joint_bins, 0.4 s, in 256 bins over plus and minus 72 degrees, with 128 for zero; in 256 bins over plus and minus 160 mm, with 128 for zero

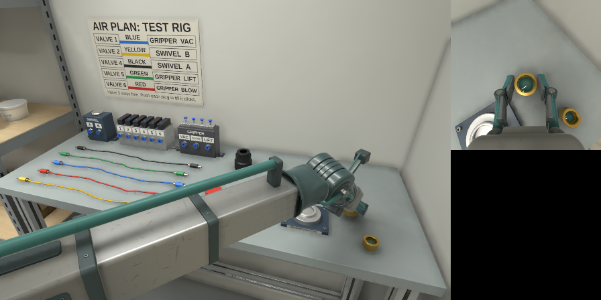R joints 44 88 125 129 12 -44 162, 703 -578 37, 61 -37 -70, -52 -85 0, 43. Torso joints 593. Camera 109 -435 494, 84 25 -49, 28 -96 -2

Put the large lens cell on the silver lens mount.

125 132 107 107 129 124 127 87 128
